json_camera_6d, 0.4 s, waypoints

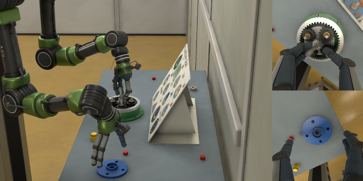R -85 209 1502, 2 92 39, -57 33 -75, 126, tips 0 -74 145, 12 73 146, -12 73 147. L -58 14 1898, -7 85 52, 52 47 -71, 27, tips 0 22 145, 12 -22 147, -12 -22 146. Base. Camera 852, -2 -92 -39
{"right": {"position": [-0.085, 0.209, 1.502], "rotation": [0.822, 0.209, -0.529, -0.568, 0.335, -0.751], "gripper": 0.126, "thumb": [0.000, -0.074, 0.145], "index": [0.012, 0.073, 0.146], "middle": [-0.012, 0.073, 0.147]}, "left": {"position": [-0.058, 0.014, 1.898], "rotation": [0.854, -0.219, 0.471, 0.515, 0.473, -0.715], "gripper": 0.027, "thumb": [0.000, 0.022, 0.145], "index": [0.012, -0.022, 0.147], "middle": [-0.012, -0.022, 0.146]}, "base": [0.000, 0.000, 0.000]}

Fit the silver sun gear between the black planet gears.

{"right": {"position": [-0.085, 0.209, 1.502], "rotation": [0.822, 0.209, -0.529, -0.568, 0.334, -0.752], "gripper": 0.126, "thumb": [0.000, -0.074, 0.146], "index": [0.012, 0.073, 0.147], "middle": [-0.012, 0.073, 0.147]}, "left": {"position": [-0.061, 0.008, 1.899], "rotation": [0.854, -0.220, 0.472, 0.516, 0.473, -0.714], "gripper": 0.015, "thumb": [0.000, 0.016, 0.145], "index": [0.012, -0.015, 0.147], "middle": [-0.012, -0.016, 0.146]}, "base": [0.000, 0.000, 0.000]}
